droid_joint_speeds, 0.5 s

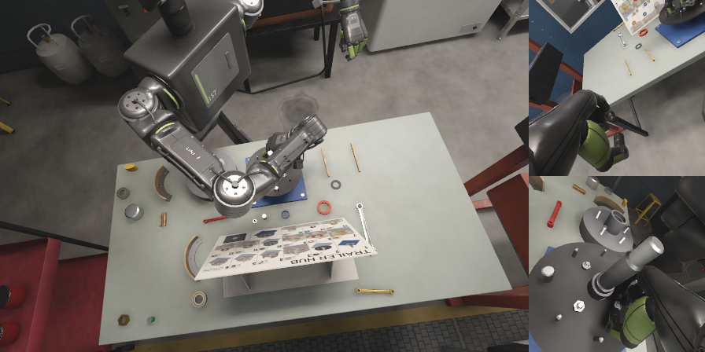R joints 83 12 -103 95 114 -93 -117, 308 -33 922, 2 -1 -100, -95 -32 -1, 6, tips 18 32 107, 20 62 107, 6 43 68, -10 40 61, -22 40 55. L joints 54 111 -68 122 118 -42 -41, 319 404 1015, 1 1 -100, -76 65 0, 8, tips 18 -30 106, 18 -63 108, 7 -43 74, -10 -40 66, -22 -39 60. Torso joints 474. Base. Camera 580 -361 1761, -31 27 -91, 83 55 -11

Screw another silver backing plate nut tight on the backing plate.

[0.04, -0.09, -0.05, 0.03, -0.07, -0.11, -0.28, 1.00, 0.005, 0.035, -0.020, 0.001, -0.029, -0.015, 0.000, -0.001, 0.003, 0.000, -0.001, 0.001, 0.001, -0.002, 0.001, 0.00, 0.00, 0.02, 0.01, -0.01, -0.01, 0.02, 0.92, 0.000, 0.000, 0.000, 0.000, 0.000, 0.000, 0.000, 0.000, 0.000, 0.000, 0.000, 0.000, 0.000, 0.000, 0.000, -0.005, 0.000, 0.000, 0.000]
